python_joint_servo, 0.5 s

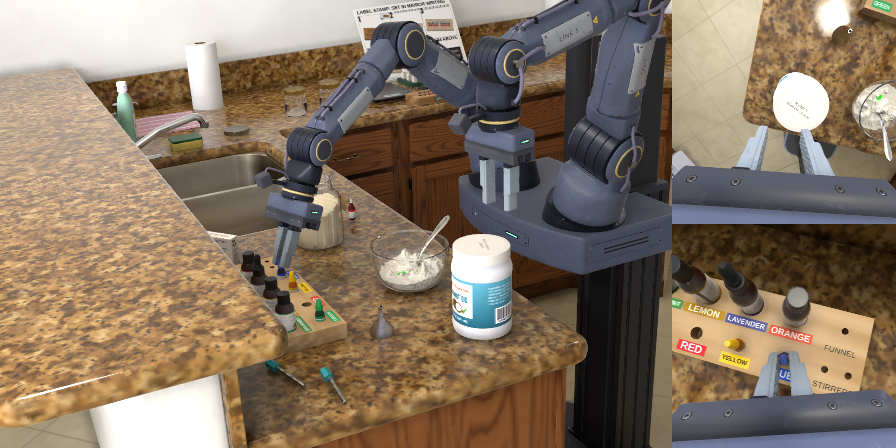R joints -27 64 -15 61 -9 38 5, 675 23 63, 40 14 -91, 33 -94 0, 12. L joints 11 9 -1 91 -21 77 2, 413 371 238, 0 1 -100, 17 -99 -1, 38. Torso joints 584. Base. Camera 1148 1483 732, -35 -86 -37, -91 40 -7
right.servo_j([-0.480, 1.115, -0.255, 1.068, -0.152, 0.661, 0.095])
right.gripper.move(0.012)
left.servo_j([0.191, 0.150, -0.017, 1.583, -0.358, 1.347, 0.034])
left.gripper.move(0.038)
torso.move(0.584)
base.move(0.000, 0.000, 0.000)

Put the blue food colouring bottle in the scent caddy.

right.servo_j([-0.479, 1.118, -0.255, 1.062, -0.152, 0.666, 0.094])
right.gripper.move(0.030)
